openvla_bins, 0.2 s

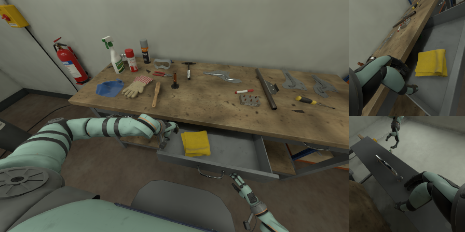R 299 330 595, -29 -15 95, -25 -94 -23, 45, tips 12 10 104, 18 68 106, 4 66 105. L -11 96 581, 10 64 76, -67 61 -43, 40, tips 13 -13 104, 18 -66 105, 4 -66 105. Base. Head 12 48. Camera 703, -1 -63 -78

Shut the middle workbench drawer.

132 114 139 131 127 130 149 128 128 128 128 128 128 128 129 128 128 128 128 128 128 128 126 128 128 128 128 128 128 128 128 128 128 128 128 128 128
